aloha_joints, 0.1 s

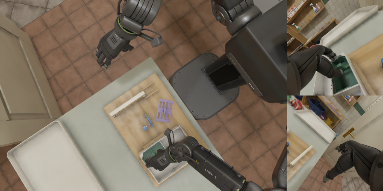R joints -10 127 31 112 106 -61 42, 479 -280 356, 0 0 -100, 100 0 0, 81, tips 13 -10 103, 18 89 104, 3 90 105, -11 90 102, -24 88 86. L joints 101 29 -118 105 43 -61 104, 582 75 87, 15 -8 -99, -98 -10 -14, 34, tips 13 -16 105, 20 -62 105, 6 -62 105, -8 -34 55, -18 -33 48. Torso joints 686. Base. Camera 517 -92 963, -6 -7 -100, -82 57 0
[1.763, 0.505, -2.068, 1.830, 0.742, -1.061, 1.820, 0.42, 0.013, -0.016, 0.105, 0.020, -0.062, 0.105, 0.006, -0.062, 0.105, -0.008, -0.034, 0.055, -0.018, -0.033, 0.048, -0.180, 2.221, 0.533, 1.962, 1.852, -1.059, 0.740, 1.00, 0.013, -0.010, 0.103, 0.018, 0.089, 0.104, 0.003, 0.090, 0.105, -0.011, 0.090, 0.102, -0.024, 0.088, 0.086, 0.686, 0.000, 0.000, 0.000]

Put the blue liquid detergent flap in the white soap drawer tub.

[1.825, 0.511, -2.052, 1.840, 0.832, -1.061, 1.765, 0.41, 0.013, -0.016, 0.105, 0.020, -0.063, 0.106, 0.006, -0.062, 0.105, -0.008, -0.034, 0.055, -0.018, -0.033, 0.049, -0.180, 2.221, 0.533, 1.962, 1.852, -1.060, 0.740, 1.00, 0.013, -0.010, 0.103, 0.018, 0.089, 0.104, 0.003, 0.090, 0.105, -0.011, 0.090, 0.102, -0.024, 0.088, 0.086, 0.686, 0.000, 0.000, 0.000]
